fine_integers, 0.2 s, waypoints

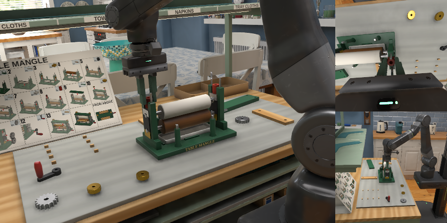R 511 140 946, 0 0 -100, 0 100 0, 20. Base. Camera -240 480 1184, 84 -44 -32, -49 -87 -7
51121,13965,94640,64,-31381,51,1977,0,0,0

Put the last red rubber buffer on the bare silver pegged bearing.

51121,13965,94440,68,-31379,-45,1450,35,14,3
